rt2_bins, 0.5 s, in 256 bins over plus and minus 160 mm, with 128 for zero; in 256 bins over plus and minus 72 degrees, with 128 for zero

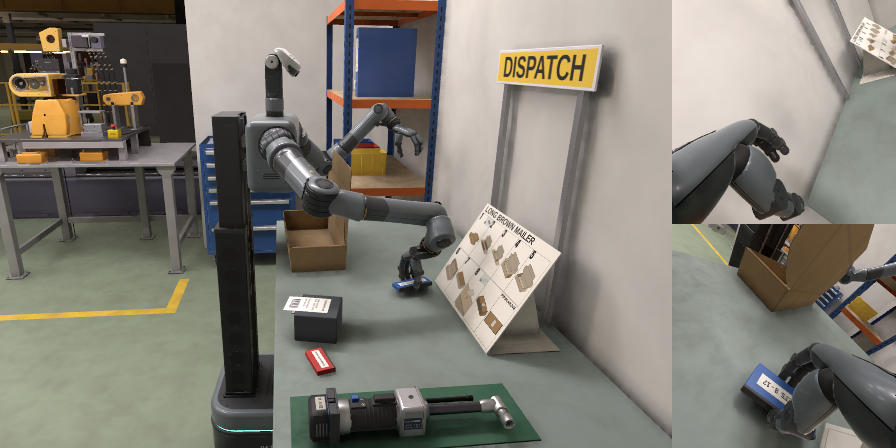R 493 -384 884, 0 1 -100, -39 92 1, 40, tips 17 21 123, 26 77 125, 6 77 125, -15 78 121. L 605 374 1153, 18 -12 -98, -83 52 -21, 57, tips 16 -10 124, 27 -84 125, 6 -83 125, -16 -84 121. Base. Camera 210 -1736 1522, 3 95 -31, 100 -3 1

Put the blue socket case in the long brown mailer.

0 137 129 188 128 128 123 188 128 128 128 128 128 128 128 128 128 128 128 128 128 128 128 128 128 128 102 128 128 128 128 128 128 128 128 128 128 128 128 128 128 128
